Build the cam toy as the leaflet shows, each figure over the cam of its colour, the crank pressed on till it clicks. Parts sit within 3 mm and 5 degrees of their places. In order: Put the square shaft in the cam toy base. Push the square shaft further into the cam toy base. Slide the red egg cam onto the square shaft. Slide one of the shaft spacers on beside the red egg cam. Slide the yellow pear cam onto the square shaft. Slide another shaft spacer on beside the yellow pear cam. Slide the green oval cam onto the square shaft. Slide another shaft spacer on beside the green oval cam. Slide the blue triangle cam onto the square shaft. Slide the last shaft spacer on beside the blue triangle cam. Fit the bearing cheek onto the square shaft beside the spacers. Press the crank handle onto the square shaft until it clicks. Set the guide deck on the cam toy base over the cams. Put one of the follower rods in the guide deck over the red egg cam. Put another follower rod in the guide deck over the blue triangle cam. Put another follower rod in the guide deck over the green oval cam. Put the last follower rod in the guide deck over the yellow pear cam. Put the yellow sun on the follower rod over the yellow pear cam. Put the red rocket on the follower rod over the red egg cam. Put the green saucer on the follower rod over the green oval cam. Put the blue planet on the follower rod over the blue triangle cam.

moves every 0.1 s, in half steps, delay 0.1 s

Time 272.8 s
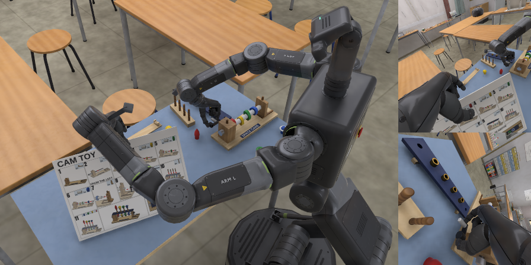C545 R512771531523592468570507571026t515520624i515577625m507545563r490543556l478542551e555696542 L440707447532594510532499405031t515485625i515421625m507457574r490460566l479461559e485683371

R565482552499538502500t501518496i502482497e556470568 L594480571481476490500t500496500i500505500
R565482554499538502500e559472563 L594480569483476490500i500505500
R565482552499538502500t501517497 L589484566485476491500t500496500i500505500
R564482550499538502500i502483497 L587488567487476491500i500505500
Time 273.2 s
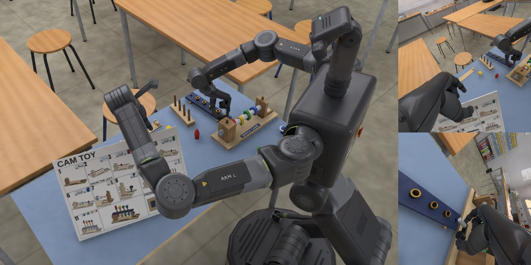C545 R524768541512592463586510551026t515520624i515577625m507545563r490543556l478542551e567690556 L458704461537593504546485412021t515479624i515428625m507457574r490460566l479461559e484681373

R562480548499538502500t501516497 L587492567490478492500t500496500i500505500
R562480550498538500500i501484497 L582510562492480494500t500496500i500505500e489490538
R562480550498536500500t501515497i501485497 L573538552495480495500t500496500i500505500e493498529
R563480546499536502500t501514497i502486498 L563564544497480495500t500496500i500505500
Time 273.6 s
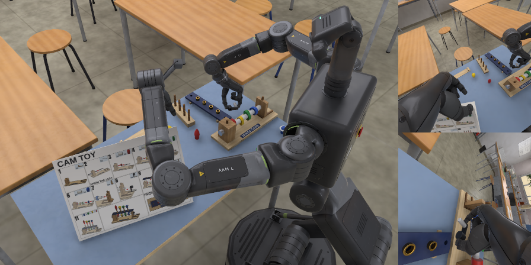C545 R536764552499592461596511525026t515520624i514577625m507545563r490543556l478542551e583688568 L475704474541591503558476422014t515475624i515434625m507457574r490460566l479461559e482678381

R563478546500538502500i502487498 L558580541500482492500t499496500i500505500
R563480546500538500500 L553588540502484491500t499496500i500505500
R559478547499538502500t501515497i502485498 L551590541504486491500t500496500i501505500
R558482543499536502500t501517496i502483497 L551588539506486492500t500495500
